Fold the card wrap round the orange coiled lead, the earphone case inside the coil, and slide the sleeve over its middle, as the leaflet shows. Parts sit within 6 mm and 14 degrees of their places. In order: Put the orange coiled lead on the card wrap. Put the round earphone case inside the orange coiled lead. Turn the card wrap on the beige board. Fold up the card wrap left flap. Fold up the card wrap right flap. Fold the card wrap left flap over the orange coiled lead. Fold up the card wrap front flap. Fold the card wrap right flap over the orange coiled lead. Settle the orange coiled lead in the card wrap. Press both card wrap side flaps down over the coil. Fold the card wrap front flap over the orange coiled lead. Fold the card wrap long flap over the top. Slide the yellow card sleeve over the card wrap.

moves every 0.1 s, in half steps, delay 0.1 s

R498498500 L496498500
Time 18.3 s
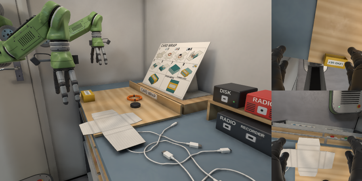C514 R438537393499600503447497585126t518426647i518574647m482574647r482426647e367503407 L440522524502600502553501415126t518574647i518426647m482426647r482574647e368485505

B501497499
B503490497
B506481494
R502502496 B510471490
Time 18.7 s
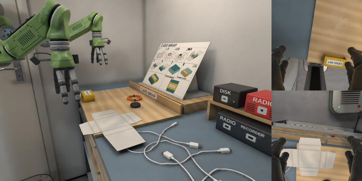C514 R439536392500600503447498585126t518426647i518574647m482574647r482426647e368503406 L441522522502600502552500415126t518574647i518426647m482426647r482574647e370485504

B513462487
B515454485
B517448483
B518443481
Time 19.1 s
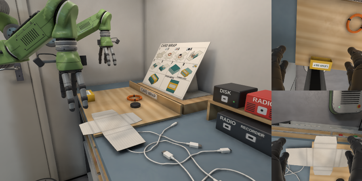C514 R451537376500600503451497587126t518426647i518574647m482574647r482426647e379503394 L459522506502600502549501413126t518574647i518426647m482426647r482574647e384485492

B519440480
B519440480
B519441480
B518443481
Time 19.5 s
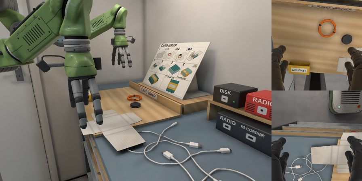C514 R468537351500600503456497590126t518426647i518574647m482574647r482426647e396503374 L483522481502600502544501410126t518574647i518426647m482426647r482574647e407485472

B516447482
B515453484
B513460487
B510469490
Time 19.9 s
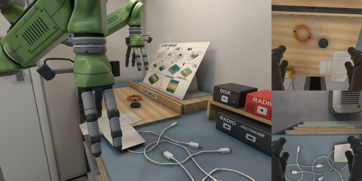C514 R481537329500600503460497592126t518426647i518574647m482574647r482426647e411503355 L502522458501600502539501408126t518574647i518426647m482426647r482574647e426485452

B507478493
B504489496
hold
hold
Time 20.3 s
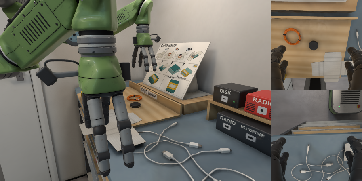C514 R485537321500600503462497592126t518426647i518574647m482574647r482426647e417503347 L509522449502600502537501407126t518574647i518426647m482426647r482574647e435485443

hold
hold
hold
hold
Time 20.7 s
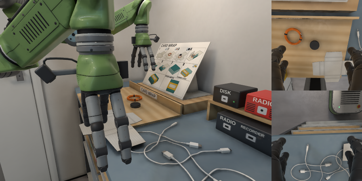C514 R484537322500600503462497592126t518426647i518574647m482574647r482426647e417503347 L508522450502600502537501407126t518574647i518426647m482426647r482574647e435485443

hold
hold
hold
hold
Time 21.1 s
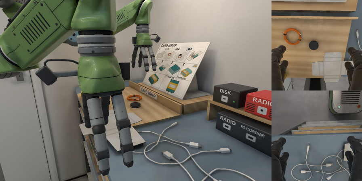C514 R485537321500600503462497592126t518426647i518574647m482574647r482426647e417503347 L508522450502600502537501407126t518574647i518426647m482426647r482574647e435485443

R496500500498500500500
R496504494496498502500
R492510490490496504500
R488514484484494506500
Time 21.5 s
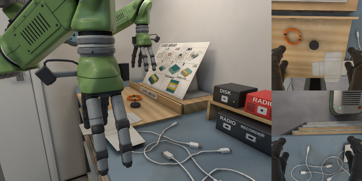C514 R484538321499600501461498592126t518426647i518574647m482574647r482426647e417503347 L508522450502600502537501407126t518574647i518426647m482426647r482574647e435485443

R484516478478490508500
R482518474474488512500
R482518468468484514500
R482516462462482516500
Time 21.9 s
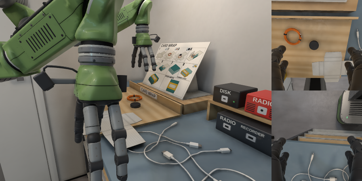C514 R481542315492598485454510588126t518426647i518574647m482574647r482426647e416505348 L508522450502600502537501407126t518574647i518426647m482426647r482574647e435485443

R482512458456478516500
R482504454450474518500e482526508 Le502498500
R486494452446470520500
R494480454440466520500
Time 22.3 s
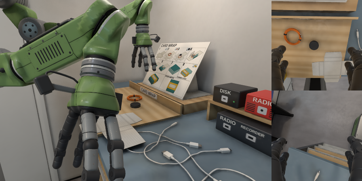C514 R478544306486587452438530572126t518426647i518574647m482574647r482426647e413509349 L508522450502600502537501407126t518574647i518426647m482426647r482574647e435485443

R504466460434462520500
R516452470430456522500
R530436486426452524500
R542422510420444525500
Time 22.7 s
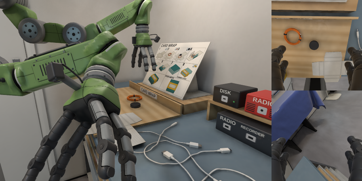C514 R480536297494553416416543533126t518426647i518574647m482574647r482426647e407513350 L508522450502600502537501407126t518574647i518426647m482426647r482574647e435485443

R498498500500500500500
hold
hold
hold
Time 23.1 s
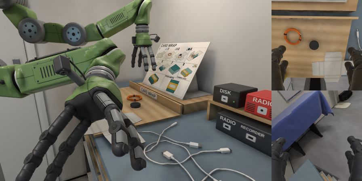C514 R481534297497547412413543526126t518426647i518574647m482574647r482426647e405514350 L508522450502600502537501407126t518574647i518426647m482426647r482574647e435485443

hold
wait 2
L496502504502498500500
L494506510506496502500
L492512518510494502500
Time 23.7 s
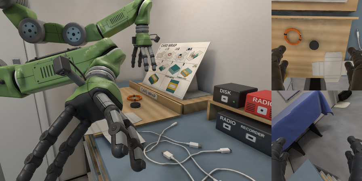C514 R481534297497547412414543526126t518426647i518574647m482574647r482426647e405514350 L508522450502600502538501407126t518574647i518426647m482426647r482574647e435485443

L488516524512492504500
L484520530516488504500
L482522538522486504500
L480524544526484506500
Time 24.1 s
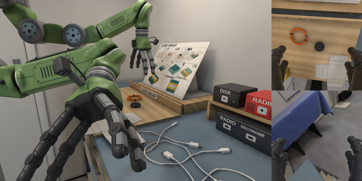C514 R482534297497548412414543527126t518426647i518574647m482574647r482426647e405514350 L506525455499599511543510410126t518574647i518426647m482426647r482574647e434487443

L476526550530482506500
L472526556536482506500
L466522560540480506500
L464518564544480506500
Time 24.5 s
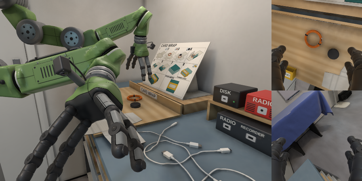C514 R481534297497548412414543527126t518426647i518574647m482574647r482426647e405514350 L501530466492595531553530421126t518574647i518426647m482426647r482574647e432490442

L460512568548480506500
L456506568554480506500
L456496568558480504500
Re502498500 L454488566562482504500e484534492
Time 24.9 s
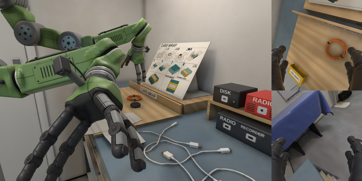C514 R481534297497548412414543527126t518426647i518574647m482574647r482426647e405514350 L493532480482579559562556444126t518574647i518426647m482426647r482574647e429495441

L454476562568486502500
L456466554572490502500
L462452544576494500500
L468442530580500501500
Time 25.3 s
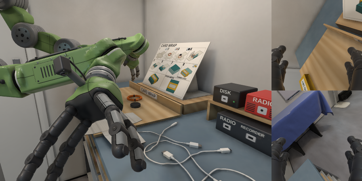C514 R482533297497547412414543527126t518426647i518574647m482574647r482426647e405513350 L484525492473545585565574482126t518574647i518426647m482426647r482574647e425502439

L474432514584506501500
L486420494586514503500
L502406468592524507500
L522396434598536515500
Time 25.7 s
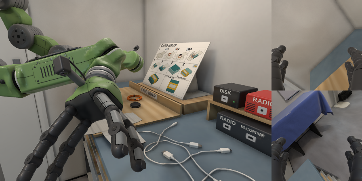C514 R481534297497547412414543527126t518426647i518574647m482574647r482426647e405513350 L479510494477491597566572523126t518574647i518426647m482426647r482574647e419508438

L547390396602546525500
L567400368596546537500
L577420358584538543500
L579444359574530546500
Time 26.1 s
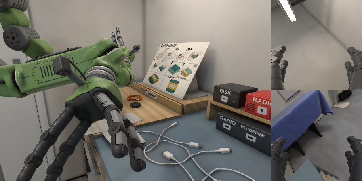C514 R481534297497547412414543527126t518426647i518574647m482574647r482426647e406513350 L489487472509430571567557547126t518574647i518426647m482426647r482574647e410514436

L579464361570524550500
L573484364568518552500
L569504368566514550500
R496498502 L565524374566510552500
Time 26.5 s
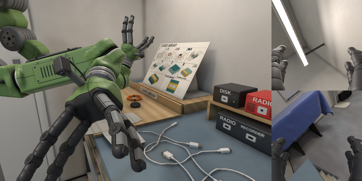C514 R482534297497547412414543527126t518426647i518574647m482574647r482426647e406513350 L507480441545415527558551563126t518574647i518426647m482426647r482574647e405516436

L559544382566504552500
L551562396564500552500
L543578410564498552500
L536590430564494552500
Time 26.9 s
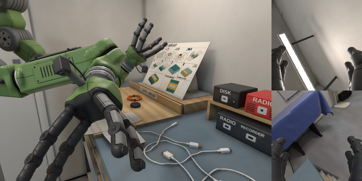C514 R481534297497547412414543527126t518426647i518574647m482574647r482426647e405513350 L520490415573433490545536582126t518574647i518426647m482426647r482574647e401516435

L528598452562488552500
L522598478560484550500
L516596502558480550500
L512590528554476548500
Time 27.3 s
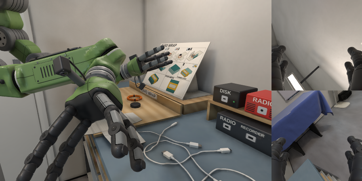C514 R481534297497547412414543527126t518426647i518574647m482574647r482426647e406513350 L527513404593472475529510595126t518574647i518426647m482426647r482574647e396515435

L510582548548474546500
Re500502500 L498498500500500500500e500504500
Le506484498
hold
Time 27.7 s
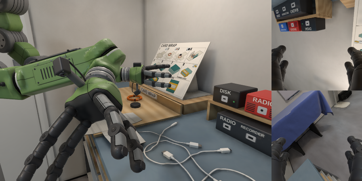C514 R481534297497547412414543526126t518426647i518574647m482574647r482426647e406515350 L530527409598498481518491598126t518574647i518426647m482426647r482574647e393517436

hold
hold
R504496502
R538492510
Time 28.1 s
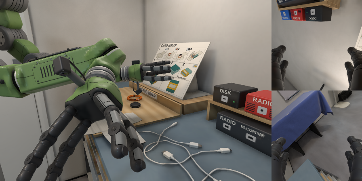C514 R481534297497548412414543527126t518426647i518574647m482574647r482426647e406513350 L529523407598492480520495598126t518574647i518426647m482426647r482574647e394515436

R576486520
R598484527
R602482529
R598482529
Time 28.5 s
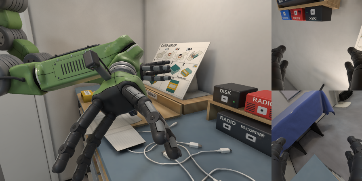C514 R495531300496547412414543527126t518426647i518574647m482574647r482426647e420513350 L529523407598492480520495598126t518574647i518426647m482426647r482574647e394515436

R590482525
R554488516
R518494506
hold
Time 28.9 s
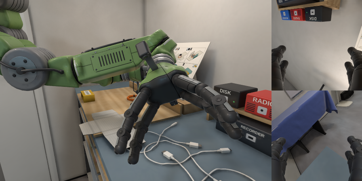C514 R513529305496547412414543527126t518426647i518574647m482574647r482426647e438509352 L530523407598492480520495598126t518574647i518426647m482426647r482574647e393515436

hold
hold
L498500502
R498498502
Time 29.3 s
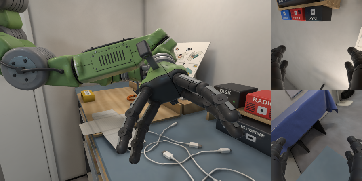C514 R513529305497547412414543527126t518426647i518574647m482574647r482426647e437509352 L529523407598492480520495598126t518574647i518426647m482426647r482574647e393515436

hold
R496498502
hold
hold
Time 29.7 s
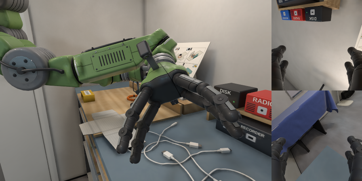C514 R513529305497548412414543527126t518426647i518574647m482574647r482426647e437509352 L529523407598492480520495598126t518574647i518426647m482426647r482574647e393515436

hold
hold
L502502502500500502500
L508508504500498508500
L514514506500498514500
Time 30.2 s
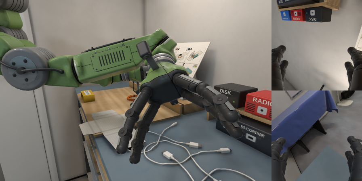C514 R513529305497548412414543527126t518426647i518574647m482574647r482426647e437509352 L530524407598493480520495598126t518574647i518426647m482426647r482574647e394515436

L520520506500496518500
L526526508500496524500
L528532510498494530500e530492496
L528536514498494534500e534490496
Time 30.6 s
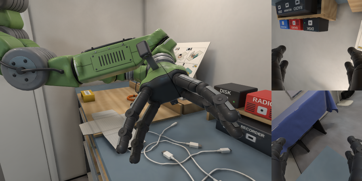C514 R513529305497548412414543527126t518426647i518574647m482574647r482426647e437509352 L535529409598508482518498598126t518574647i518426647m482426647r482574647e398513435

Re502500500 L526542516498492540500e538488496
L522540518498492544500e542480496
Re502496500 L514542520500490548500e544478496
L508540522500490550500
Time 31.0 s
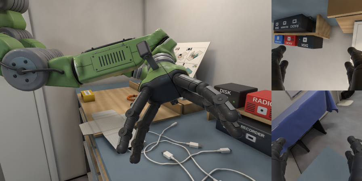C514 R513529305497548412414543527126t518426647i518574647m482574647r482426647e437510352 L540539412593535487512504599126t518574647i518426647m482426647r482574647e405511434

L498538538498488552500
L484540570492482556500
L467540596488476556500
L453536604488474556500
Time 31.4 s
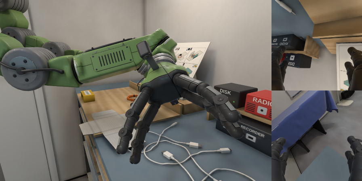C514 R513529305497548412414543527126t518426647i518574647m482574647r482426647e437509352 L538548423575566495499510599126t518574647i518426647m482426647r482574647e414504435

L443526600488476556500
L437512596490480554500
L433502590492482550500
L431494584494484546500
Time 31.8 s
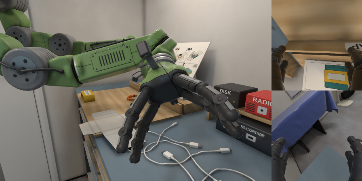C514 R513529305497547412414543527126t518426647i518574647m482574647r482426647e437509352 L526553443545589498478513597126t518574647i518426647m482426647r482574647e420495442

L431486582494486544500
L434482576496490540500
L438478572498492534500
L444476566500494530500
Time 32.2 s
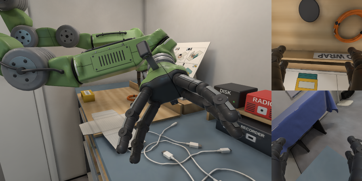C514 R513529305497547412414543527126t518426647i518574647m482574647r482426647e437509352 L513550459518598497466509594126t518574647i518426647m482426647r482574647e424487449

L452476558500496526500
L458478548500498520500
L466484538502498516500
L476486528502498512500
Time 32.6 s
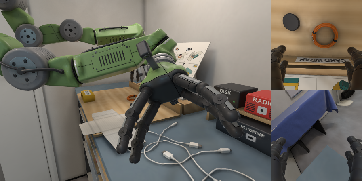C514 R513529305497547412414543527126t518426647i518574647m482574647r482426647e437509352 L503546470503600498463503593126t518574647i518426647m482426647r482574647e426480454

L484490518
L492496508500500504500
L496498502
hold
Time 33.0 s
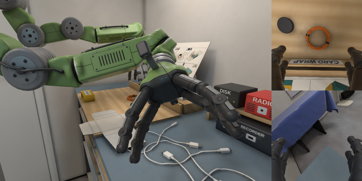C514 R513529305497547412414543527126t518426647i518574647m482574647r482426647e437509352 L501544474498600498462501593126t518574647i518426647m482426647r482574647e427478456

hold
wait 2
L494498500
hold
hold
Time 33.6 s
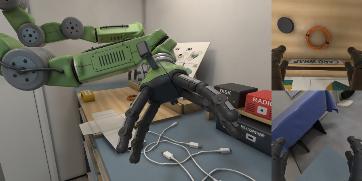C514 R513529305497547412414543527126t518426647i518574647m482574647r482426647e437509352 L501544473498600498462501593126t518574647i518426647m482426647r482574647e427478456

hold
hold
R500498504498498500500
R504496508496494500500
R510494512494490500500
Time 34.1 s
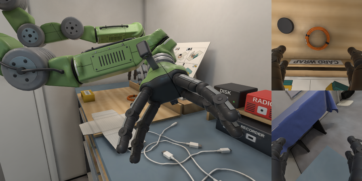C514 R513529305497547412414543526126t518426647i518574647m482574647r482426647e437509352 L500544473498600498462501593126t518574647i518426647m482426647r482574647e427478456

R516492518492486500500
R522490526488482500500
R528486534486476500500
R534484544484470500500
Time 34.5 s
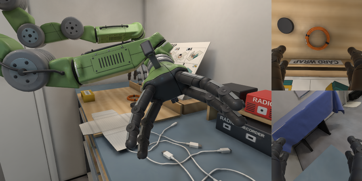C514 R517527309505542409411544515126t518426647i518574647m482574647r482426647e436510354 L500544473498600498462501593126t518574647i518426647m482426647r482574647e427478456

R538484556480466498500
R542482568478462498500
R545480580476456498500
R545480592476452498500
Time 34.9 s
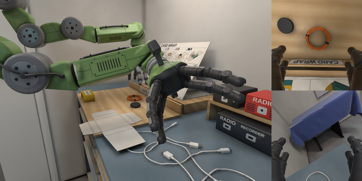C514 R526524320527529408411544488126t518426647i518574647m482574647r482426647e433513356 L500544473498600498462501593126t518574647i518426647m482426647r482574647e427478456

R545480606474448496500
R543480616472444494500
R537482622470440496500
R531486626470440498500
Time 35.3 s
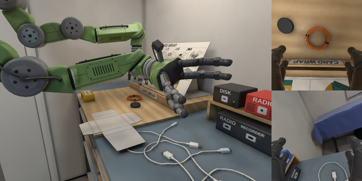C514 R536520341559512420423540450126t518426647i518574647m482574647r482426647e428515358 L500544474498600498462501593126t518574647i518426647m482426647r482574647e427478456

R525490624468440498500
R521496618466442500500
R517504608462444502500
R515512594460446504500
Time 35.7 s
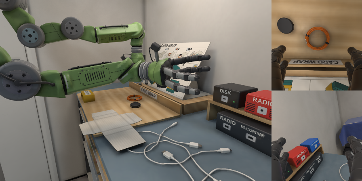C514 R543518367586497449452525416126t518426647i518574647m482574647r482426647e423518358 L500544474498600498462501593126t518574647i518426647m482426647r482574647e427478456

R511520580458448504500
R510526568454450506500
R506534562450452506500
R500536556446454504500
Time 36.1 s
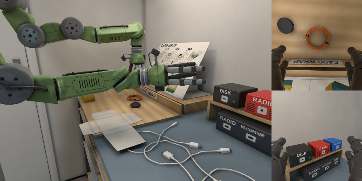C514 R547521385598491485485495401126t518426647i518574647m482574647r482426647e419519355 L500544474498600498462501593126t518574647i518426647m482426647r482574647e427478456

R492538556440454502500
R484538558428452498500
R476540558416452489500
R470542558394450481500e496544494
